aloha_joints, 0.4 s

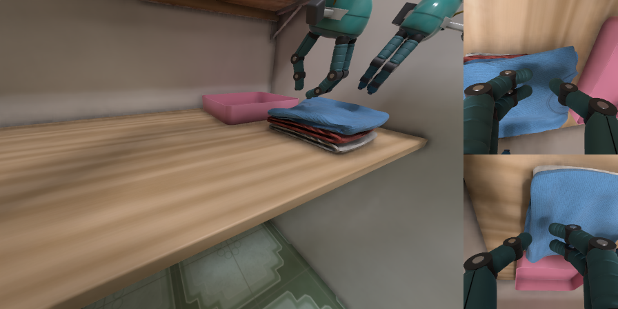R joints 81 77 -40 90 92 -81 -101, 597 -306 923, 25 26 -93, -68 73 2, 20, tips 0 -19 145, 12 18 147, -12 18 146. L joints 126 9 -80 56 -98 90 110, 558 -145 920, 29 11 -95, 76 58 30, 19, tips 0 19 145, 12 -18 146, -12 -18 147. Torso joints 397. Base. Head 2 28. Camera 189 3 951, 88 3 -47, 3 -100 0
[2.204, 0.161, -1.398, 0.983, -1.704, 1.568, 1.925, 0.15, 0.000, 0.019, 0.145, 0.012, -0.018, 0.146, -0.012, -0.018, 0.147, 1.409, 1.336, -0.698, 1.579, 1.609, -1.422, -1.756, 0.16, 0.000, -0.019, 0.145, 0.012, 0.018, 0.147, -0.012, 0.018, 0.146, 0.397, 0.000, 0.000, 0.000, 0.034, 0.489]

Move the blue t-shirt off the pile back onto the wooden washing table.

[2.190, 0.180, -1.397, 0.973, -1.702, 1.556, 1.896, 0.15, 0.000, 0.019, 0.145, 0.012, -0.018, 0.146, -0.012, -0.018, 0.147, 1.412, 1.319, -0.700, 1.563, 1.589, -1.429, -2.059, 0.15, 0.000, -0.019, 0.145, 0.012, 0.018, 0.147, -0.012, 0.018, 0.147, 0.397, 0.000, 0.000, 0.000, 0.033, 0.489]
